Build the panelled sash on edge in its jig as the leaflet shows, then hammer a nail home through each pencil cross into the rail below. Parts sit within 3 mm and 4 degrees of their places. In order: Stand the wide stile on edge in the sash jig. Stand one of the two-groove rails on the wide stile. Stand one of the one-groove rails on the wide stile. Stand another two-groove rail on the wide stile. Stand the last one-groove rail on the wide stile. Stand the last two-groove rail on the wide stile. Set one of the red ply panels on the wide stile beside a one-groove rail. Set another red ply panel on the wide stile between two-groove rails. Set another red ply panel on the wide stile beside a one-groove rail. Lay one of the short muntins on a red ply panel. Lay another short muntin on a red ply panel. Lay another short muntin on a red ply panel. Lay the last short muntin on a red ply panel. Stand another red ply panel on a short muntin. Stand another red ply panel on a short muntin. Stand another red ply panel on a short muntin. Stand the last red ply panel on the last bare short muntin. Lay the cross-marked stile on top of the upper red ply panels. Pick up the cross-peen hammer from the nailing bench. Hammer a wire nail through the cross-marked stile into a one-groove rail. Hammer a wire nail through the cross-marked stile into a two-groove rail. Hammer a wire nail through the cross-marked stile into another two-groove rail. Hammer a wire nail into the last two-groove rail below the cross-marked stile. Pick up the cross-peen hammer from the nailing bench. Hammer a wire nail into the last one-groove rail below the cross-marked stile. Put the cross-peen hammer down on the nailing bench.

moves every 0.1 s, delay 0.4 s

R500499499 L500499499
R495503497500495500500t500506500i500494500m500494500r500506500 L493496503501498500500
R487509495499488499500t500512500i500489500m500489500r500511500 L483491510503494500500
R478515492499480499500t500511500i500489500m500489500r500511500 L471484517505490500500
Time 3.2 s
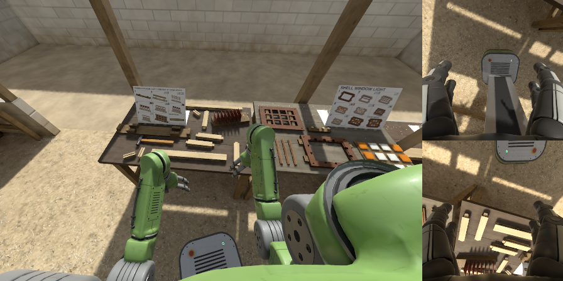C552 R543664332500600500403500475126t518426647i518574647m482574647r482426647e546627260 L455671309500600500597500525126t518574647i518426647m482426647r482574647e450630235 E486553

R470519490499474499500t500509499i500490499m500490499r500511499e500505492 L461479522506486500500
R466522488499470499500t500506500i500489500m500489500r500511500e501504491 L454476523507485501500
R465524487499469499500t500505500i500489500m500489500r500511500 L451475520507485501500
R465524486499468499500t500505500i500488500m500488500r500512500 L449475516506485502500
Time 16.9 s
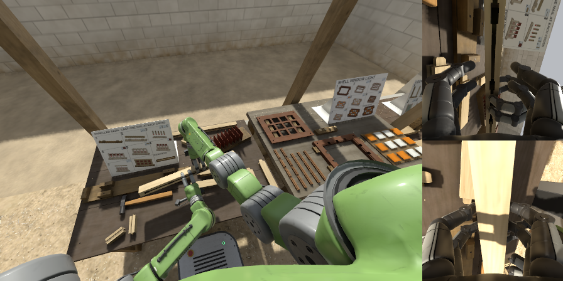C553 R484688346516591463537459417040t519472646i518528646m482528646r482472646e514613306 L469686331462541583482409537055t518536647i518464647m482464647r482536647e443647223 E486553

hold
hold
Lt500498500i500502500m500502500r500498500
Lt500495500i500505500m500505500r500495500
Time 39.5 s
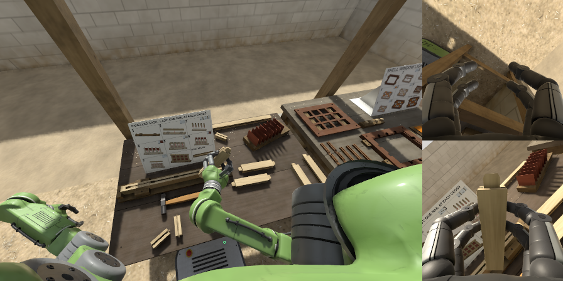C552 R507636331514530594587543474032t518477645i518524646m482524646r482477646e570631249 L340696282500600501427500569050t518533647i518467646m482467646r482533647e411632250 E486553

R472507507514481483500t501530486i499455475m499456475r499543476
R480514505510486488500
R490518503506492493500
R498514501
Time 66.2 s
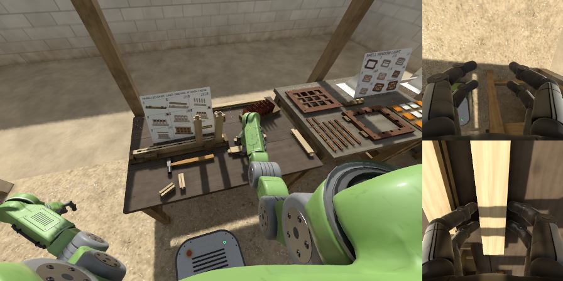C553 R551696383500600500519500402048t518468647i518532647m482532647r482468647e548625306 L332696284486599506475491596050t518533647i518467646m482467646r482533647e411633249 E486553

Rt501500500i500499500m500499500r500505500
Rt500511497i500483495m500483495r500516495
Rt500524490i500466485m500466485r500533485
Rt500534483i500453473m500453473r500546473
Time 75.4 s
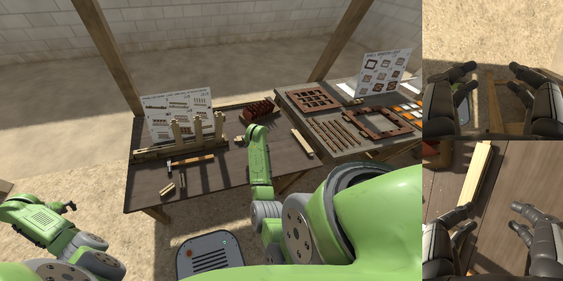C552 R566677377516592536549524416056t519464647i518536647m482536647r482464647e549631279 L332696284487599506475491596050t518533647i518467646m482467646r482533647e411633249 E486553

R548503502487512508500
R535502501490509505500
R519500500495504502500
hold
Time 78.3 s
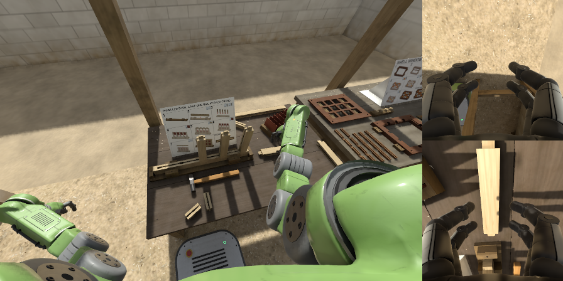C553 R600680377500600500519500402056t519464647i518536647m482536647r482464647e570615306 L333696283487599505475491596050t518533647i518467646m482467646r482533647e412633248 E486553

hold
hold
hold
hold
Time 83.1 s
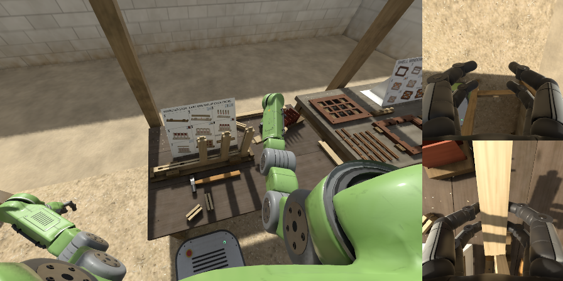C553 R579666391525597504536495407032t518477646i518526646m482526646r482477646e554611312 L332696284486599505475491596050t518533647i518467646m482467646r482533647e411633249 E486553

R450464515507487487500
R448465513508487487500
R446468510509486488500
R444470507511485488500r500543476
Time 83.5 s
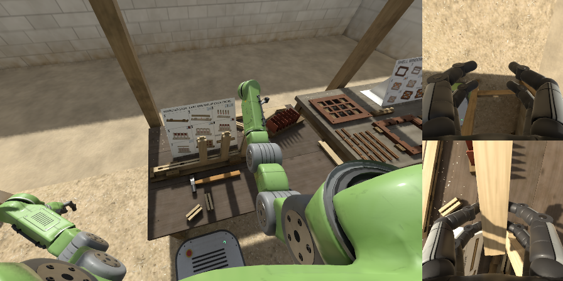C553 R560649400542589517549493413032t518477646i518526646m482526646r482477646e541606314 L332696284486599505475491596050t518533647i518467646m482467646r482533647e411633249 E486553

R443475503512485489500
R441479499512485490500
R440484494512484491500
R440489489513483491500
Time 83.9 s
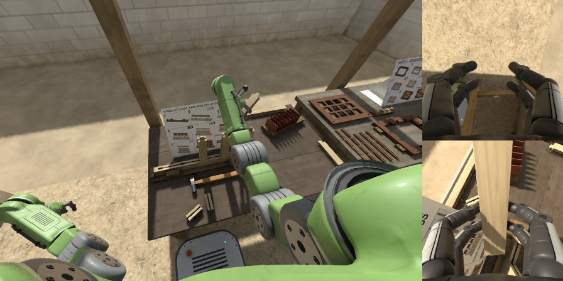C553 R538635406551577537565494424032t518477646i518526646m482526646r482477646e529605311 L332696284486599505475491596050t518533647i518467646m482467646r482533647e411633249 E486553

R441495484513483492500
R441498480514483493500
R442503476513484495500
R444506473513484496500
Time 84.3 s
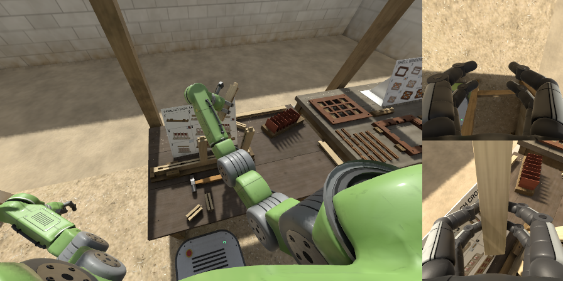C553 R513628405550562561579496439032t518477646i518526646m482526646r482477646e520610302 L332696284487599505475491596050t518533647i518467646m482467646r482533647e411633249 E486553

R447509469513483496500
R450512466512483497500
R452515463512484498500
R454517461511485499500
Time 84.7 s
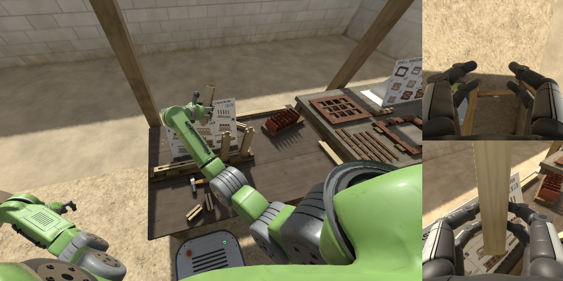C552 R488628396538544581591498459032t518477646i518526646m482526646r482477646e515618290 L332696284487599506475491596050t518533647i518467646m482467646r482533647e411633249 E486553

R456518458511485499500
R458519457511485499500
R461520456511485499500
R462520454510485500500
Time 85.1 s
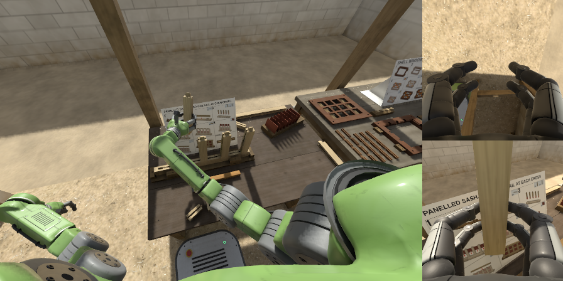C552 R466634382519529594598500480032t518477646i518526646m482526646r482477646e517627278 L332696284487599506475491596050t518533647i518467646m482467646r482533647e411633249 E486553

R465522452509485500500
R467522451509486501500
R470523453509486501500
R473524457508487501500t501532484i499455475m499455475r499543477
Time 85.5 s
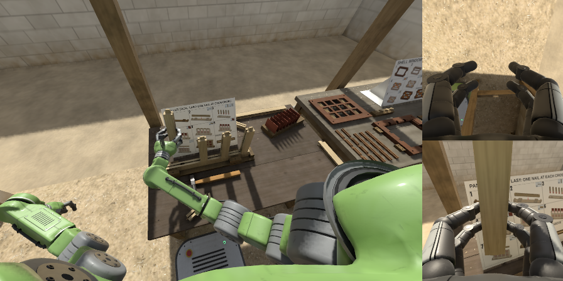C552 R449641364499514599600501501032t518477646i518526646m482526646r482477646e520633269 L332696284487599505475491596050t518533647i518467646m482467646r482533647e411633249 E486553

R482525470505491500500
R491523484502496500500
R498515495i499455475m499455475r499543476
hold
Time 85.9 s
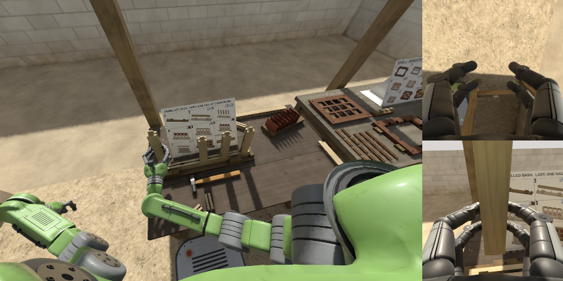C552 R435651344479502598598500521032t518477646i518526646m482526646r482477646e522637263 L332696284486599506475491596050t518533647i518467646m482467646r482533647e411633249 E486553

R502499500500499500500
hold
hold
hold
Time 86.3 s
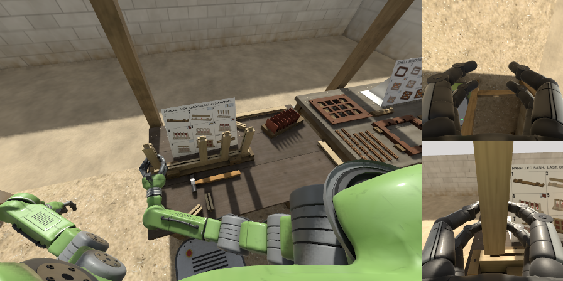C552 R432657340476500597597500524032t519478646i518526646m482525646r482477646e521638262 L332696284487599506475491596050t518533647i518467646m482467646r482533647e412633249 E486553

hold
R501498500
R502497500
hold
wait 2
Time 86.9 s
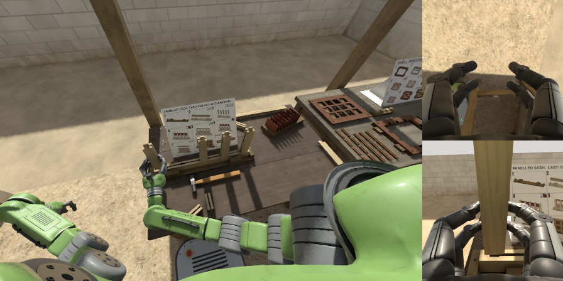C552 R433657340475500597597500525032t519478646i518526646m482525646r482477646e521638262 L332696284487599506475491596050t518533647i518467646m482467646r482533647e411633249 E486553

R499504502501504500500
R498510504501506500500
R498513503
R500514500
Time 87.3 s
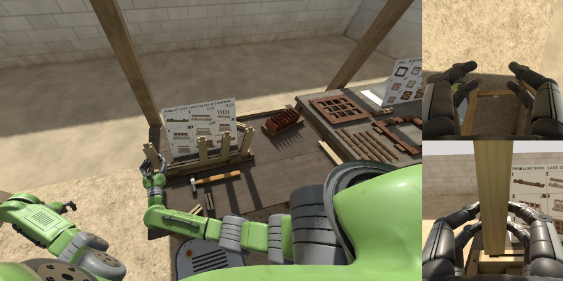C552 R433657341475500597597500525032t519478646i518526646m482525646r482477646e521638262 L332696284487599506475491596050t518533647i518467646m482467646r482533647e411633249 E486553

R502513499
R502512499i499455475m499455475r499542477
R501506500500501501500
hold
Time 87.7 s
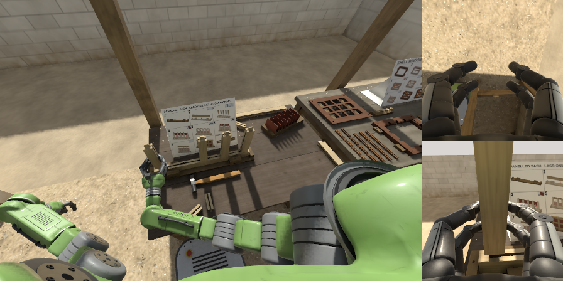C552 R432661342480499598598499520032t519478646i518526646m482525646r482477646e516637263 L332696284487599506475491596050t518533647i518467646m482467646r482533647e412633249 E486553

hold
R501499500
hold
hold
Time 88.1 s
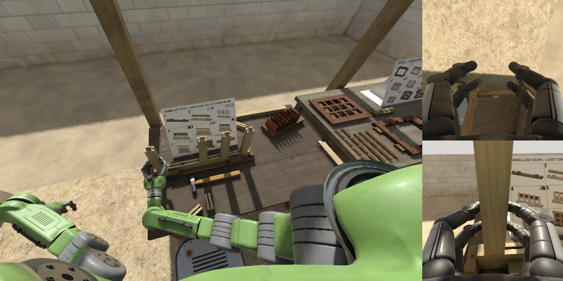C552 R432665342481499598598500519032t519477646i518526646m482525646r482477646e514637264 L332696284486599506475491596050t518533647i518467646m482467646r482533647e411633249 E486553

R501499499
R501499499500500500500
hold
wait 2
Rt500531485i499456477m499456477r499541479
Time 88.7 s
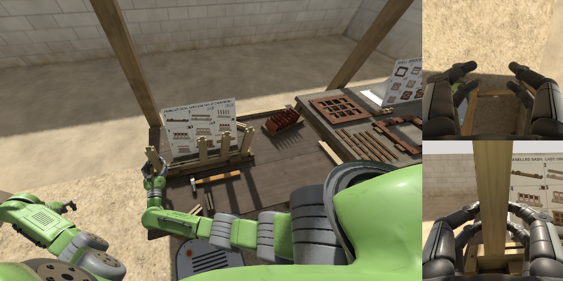C552 R432665342481500598598499519033t519477646i518526646m482526646r482477646e514637264 L332696284487599506475491596050t518533647i518467646m482467646r482533647e411633249 E486553

Rt500516494i500477492m500477492r500522492
Rt500499500i500499500m500499500r500501500
Ri500501500m500501500r500499500
Rt500499500i500501500m500501500r500499500
Rt500499500i500501500m500501500r500499500
Rt500497500i500502500m500502500r500498500
Rt500489500i500509500m500509500r500490500
Rt500487500i500513500m500513500r500487500
Ri500509500m500509500
Rt499496500i500503500m500504500
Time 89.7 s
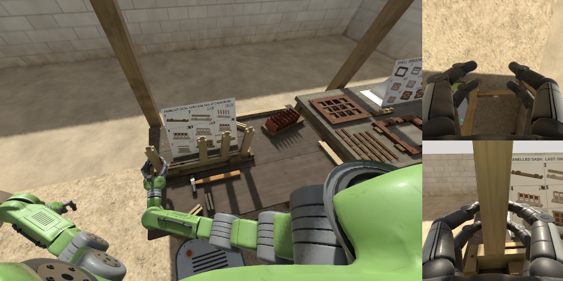C552 R432665342481499598598499519039t519474646i518529646m482529646r482474646e514637264 L332696284487599506475491596050t518533647i518467646m482467646r482533647e411633249 E486553

hold
hold
hold
R505500485t500503500i500497500m500497500r500503500
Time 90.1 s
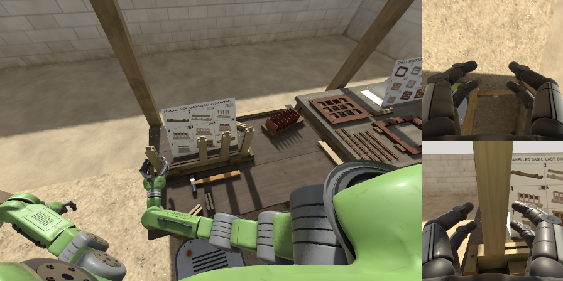C552 R432665342481499598598499519062t519461646i518539646m482539646r482462646e514637264 L332696284487599506475491596050t518533647i518467646m482467646r482533647e411633249 E486553

R510501472500500502500t500506499i500492499m500492499r500508499
R522501467499504505500t500502500i500498500m500498500r500502500
R535500471498509510500t500505499i500492499m500492499r500508499
R548500477497514514500t500498501i500502501m500501501r500498501
R557500481497518517500
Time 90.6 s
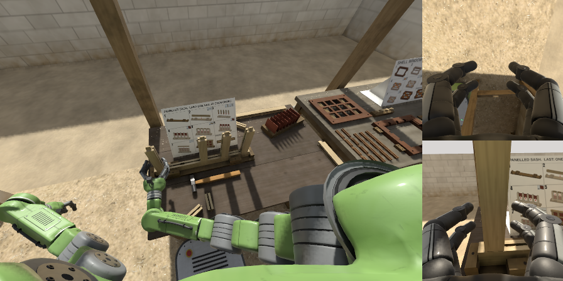C552 R434665336481500598598500519056t518464646i518536646m482537646r482464646e517638262 L332696284487599505475491596050t518533647i518467646m482467646r482533647e412633249 E486553

R560499484496520519500
R561500484496521519500m500502500
R561500484496521519500
R562499485497521519500
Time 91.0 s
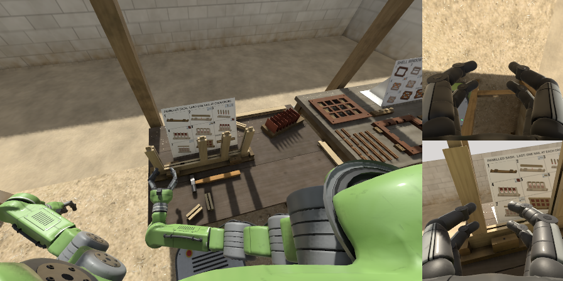C552 R452665327497502600598518502054t518465647i518534647m482534647r482466646e527641258 L332696284487599506475491596050t518533647i518467646m482467646r482533647e411633250 E486553

R563499488496522520500
R563499491496522520500
R563499496496523520500
R564499501496523520500
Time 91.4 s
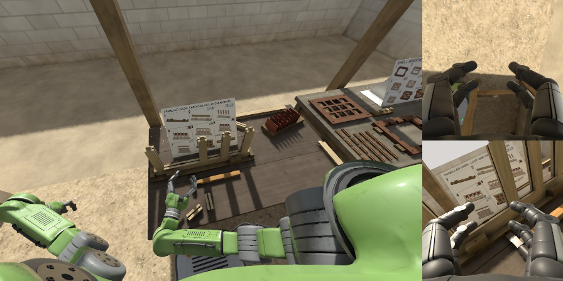C552 R477665321522511597587543475056t518464647i518536647m482536647r482464647e538641257 L332696284487599506475491596050t518533647i518467646m482467646r482533647e411633250 E486553

R564499505496523521500
R564499508496523521500
R563498511495524521500
R564498513495524521500
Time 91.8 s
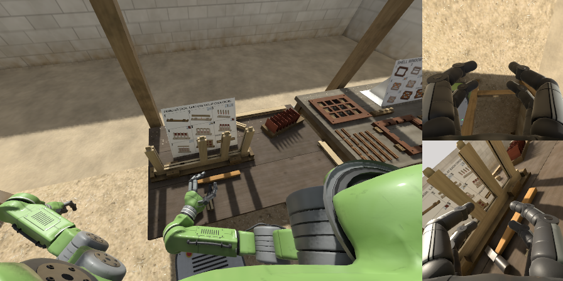C552 R503666319544527586561561449056t518464647i518536647m482536647r482464647e551640256 L332696284487599506475491596050t518533647i518467646m482467646r482533647e411633250 E486553

R564498513496523521500
R564498513496523521500
R564498514496523521500
R564498516496523521500
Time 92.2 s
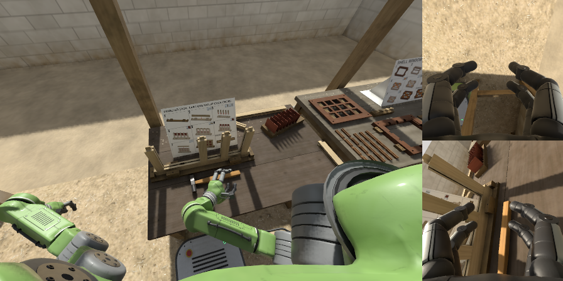C552 R528666322557549566521569431056t518464647i518536647m482536647r482464647e562638249 L332696284487599506475491596050t518533647i518467646m482467646r482533647e411633250 E486553

R563499520496522521500
R561500525496522521500
R560501529496522521500
R559502532496521520500
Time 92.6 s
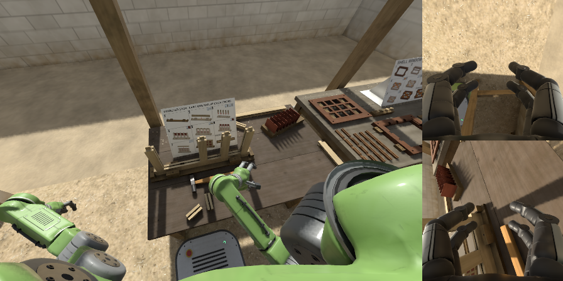C552 R554666328556570543477564426056t518464647i518536647m482536647r482464647e558638237 L332696285487599506475491596050t518533647i518467646m482467646r482533647e411633250 E486553

R557502536496521519500
R556502539496521519500
R555502540497521519500
R555503539497520519500
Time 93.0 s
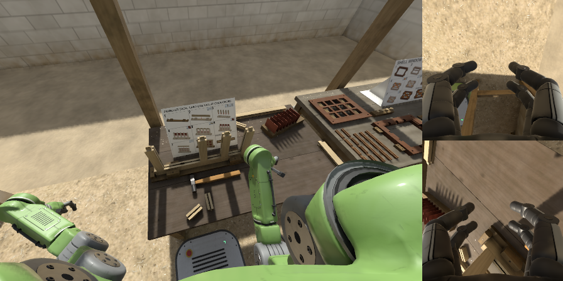C552 R577667339542588523439546435056t518464647i518536647m482536647r482464647e546640253 L332696284487599506475491596050t518533647i518467646m482467646r482533647e411633250 E486553

R553503537496519519500
R549502535497518517500
R540501528498515514500
R530501519499511510500
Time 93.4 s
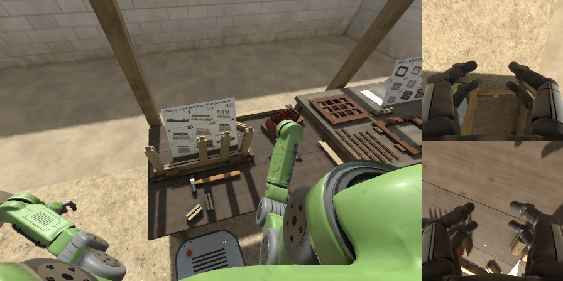C552 R598670354521598507414522455056t518464647i518536647m482536647r482464647e557634283 L332696284487599506475491596050t518533647i518467646m482467646r482533647e411633249 E486553

R516499509500506505500
R506498502
hold
hold
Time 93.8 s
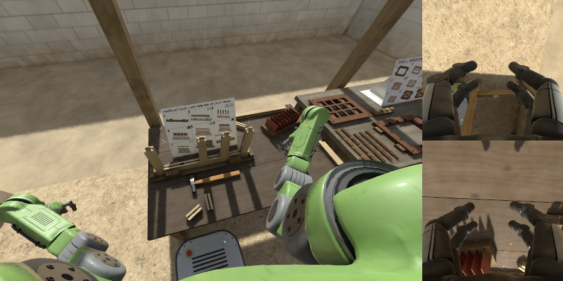C553 R613671366501600500404500473056t518464647i518536647m482536647r482464647e573622301 L332696284486599505475491596050t518533647i518467646m482467646r482533647e410633249 E486553

hold
R501500500
B500497500
B499490500
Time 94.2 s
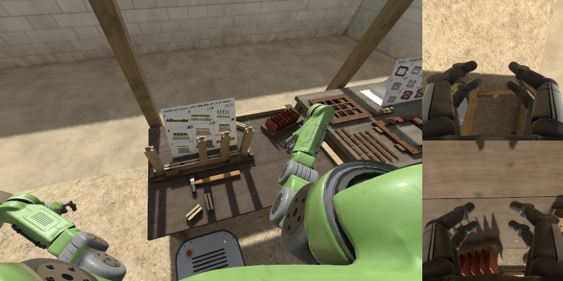C552 R614671367500600500403500475056t518464647i518536647m482536647r482464647e575621302 L332696284486599506475491596050t518533647i518467646m482467646r482533647e411633249 E486553

B498479501
B496468501
B495457501
B494448501
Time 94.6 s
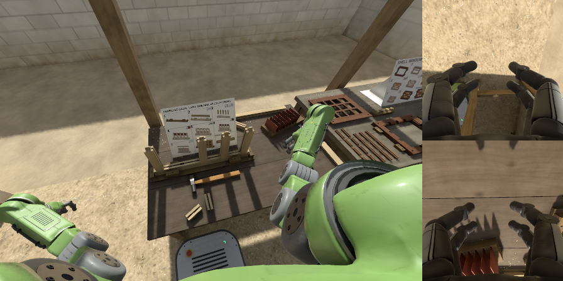C552 R615670367500600500403500475056t518464647i518536647m482536647r482464647e576622303 L332696284487599506475491596050t518533647i518467646m482467646r482533647e412633249 E486553

B494441501
B494438501
B494435501
B493436502
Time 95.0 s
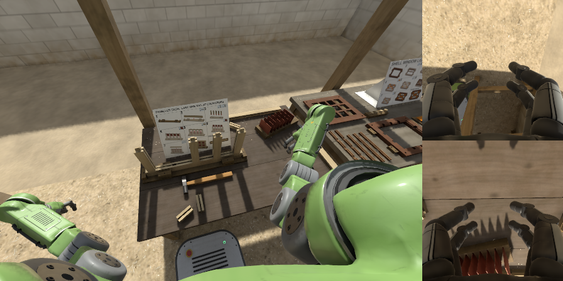C552 R616670367500600500403500475056t518464647i518536647m482536647r482464647e577621303 L333696284487599506475491596050t518533647i518467646m482467646r482533647e412633249 E486553

B493437501
B494441501
B495447501
B495455501
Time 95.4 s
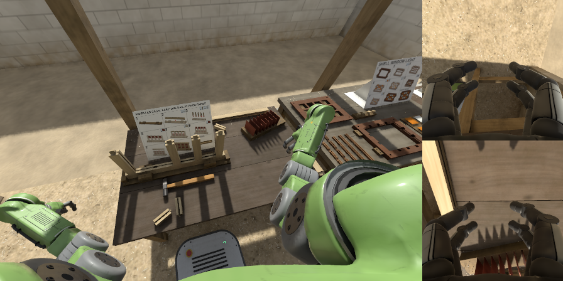C553 R614671367500600500403500475056t518464647i518536647m482536647r482464647e575621302 L332696284486599505475491596050t518533647i518467646m482467646r482533647e410633249 E486553

B496465501
B497476501
B499488500
hold
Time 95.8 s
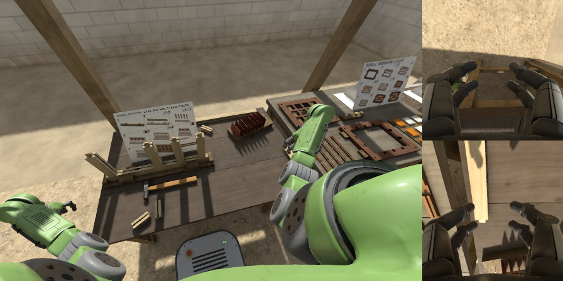C553 R614671367499600500403499475056t518464647i518536647m482536647r482464647e574621302 L331695284486599505475491596050t518533647i518467646m482467646r482533647e409633249 E486553

hold
hold
hold
hold
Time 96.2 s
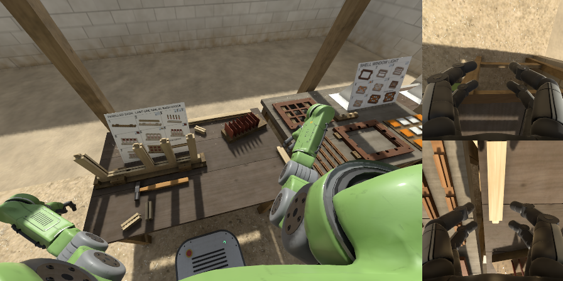C553 R614671367499600500403500475056t518464647i518536647m482536647r482464647e574622302 L331695284486599506475491596050t518533647i518467646m482467646r482533647e409632249 E486553

R503511497
R502520495
R501523493500501500500
R501518494
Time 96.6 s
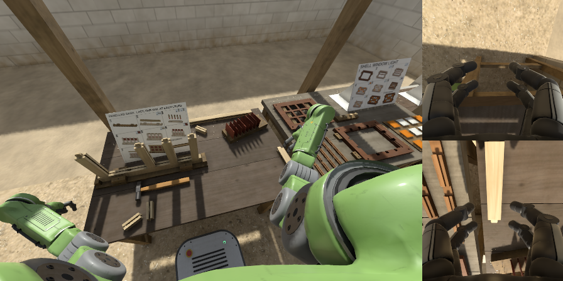C552 R615671367500600500403500475056t518464647i518536647m482536647r482464647e575621302 L332696284486599505475491596050t518533647i518467646m482467646r482533647e411633249 E486553

R501510496
hold
R501501499
Rr500497500
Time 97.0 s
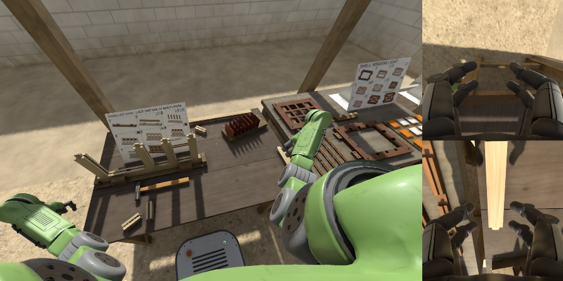C553 R615679365500600500403500476056t518464647i518536647m482536647r482465647e575625300 L332696284486599506475491596050t518533647i518467646m482467646r482533647e411633249 E486553

R501503499
R498514497r500496500
R496525495499501500500r500495501
R497532495r500492501
R498538495r500491502
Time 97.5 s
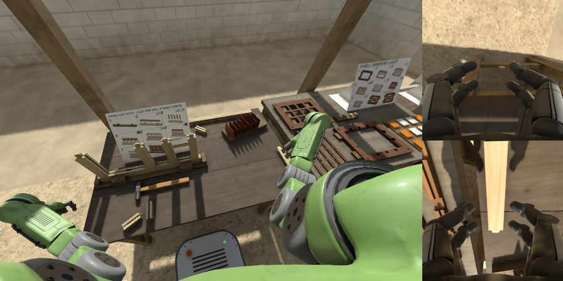C552 R615680365500600501403500476056t518464647i518536647m482536647r482467646e575625300 L332696284486599506475491596050t518533647i518467646m482467646r482533647e411633249 E486553

R499546495r500491502
R500551495r500492503
R505507505499500501500
R506506505r500494504 L505496506
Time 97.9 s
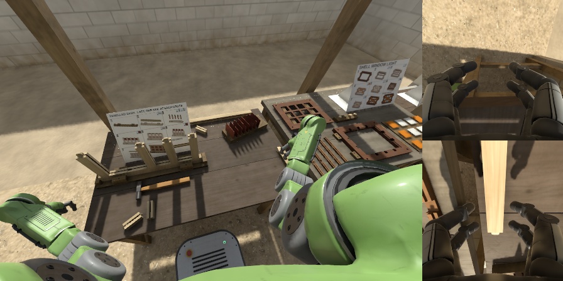C552 R616683368506600505403507477056t518464647i518536647m482536647r482466645e575628301 L333697286487599506475491596050t518533647i518467646m482467646r482533647e413633252 E486553

Rr500497503
R503507500
Rr500484503
Rt500497500r500484502
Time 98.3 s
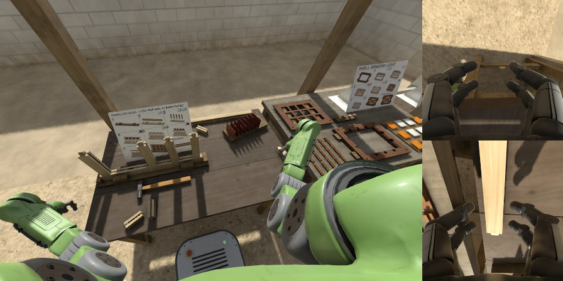C552 R616683368512599510404514477056t518464647i518536647m482536647r482469647e571631296 L333696285486599506475491596050t518533647i518467646m482467646r482533647e413633250 E486553

R503508499497500504500t500499500r500484501
R503508499r500484500
R502507499r500484500
R502506499r500483500
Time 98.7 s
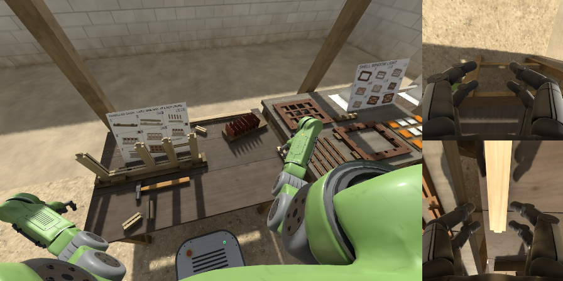C552 R616683368510599508403512477056t518464647i518536647m482536647r482469648e572630298 L332696285487599506475491596050t518533647i518467646m482467646r482533647e412633251 E486553

R502505498r500483499
R502504498
R502503498
hold
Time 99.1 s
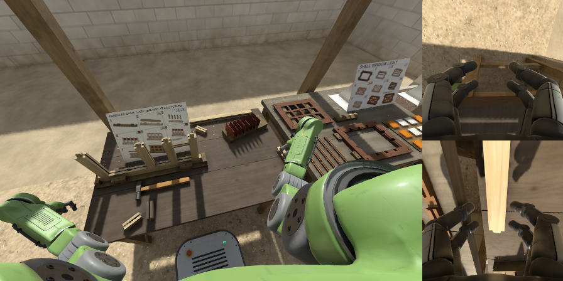C552 R615683367509599508403511477057t518463647i518536647m482536647r482466648e571630297 L332696285487599506475491596050t518533647i518467646m482467646r482533647e412633250 E486553

R502502499
R499500498t500496500i500505500m500505500r500482498
R491497495498501503500t500490500i500510500m500510500r500476497
R485494492497501504500t500485500i500515500m500515500r500471496
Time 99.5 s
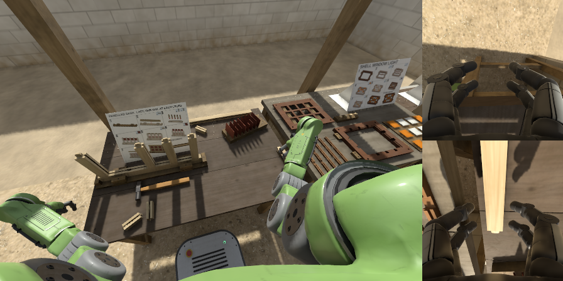C552 R614683366508599507403510477057t518463647i518536647m482536647r482463647e571630296 L332696284487599506475491596050t518533647i518467646m482467646r482533647e411633249 E486553

R482497489495501507500t500483500i500517500m500517500r500470494
R484500490494500508500t500483500i500518499m500518500r500473493
R491501494t500486500i500518499m500518500r500493501
R497500498498500502500t500489499r500505504
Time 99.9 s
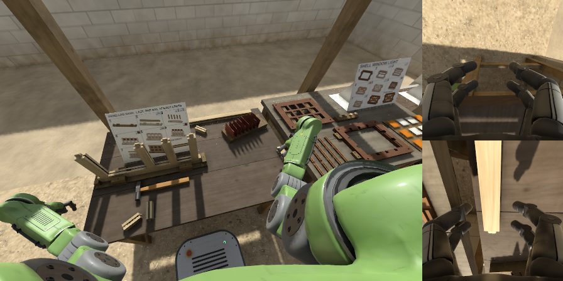C553 R609682364506600505403507477075t518454647i518545647m482545647r482443646e568631295 L332696284486599505475491596050t518533647i518467646m482467646r482533647e410632249 E486553

R500500499r500511506
Rt500497500r500508503
hold
hold
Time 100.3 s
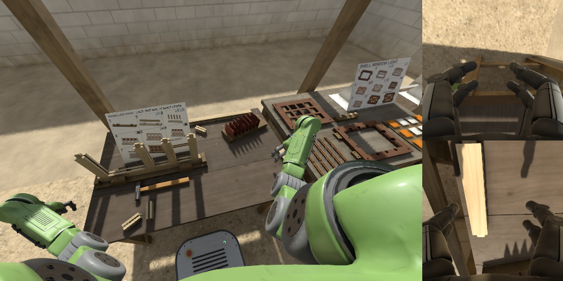C552 R605682362499600499403499477116t518435647i518566647m482567647r482424643e569630295 L332696284486599506475491596050t518533647i518467646m482467646r482533647e411633249 E486553

hold
hold
R500500498
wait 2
R500500499
hold
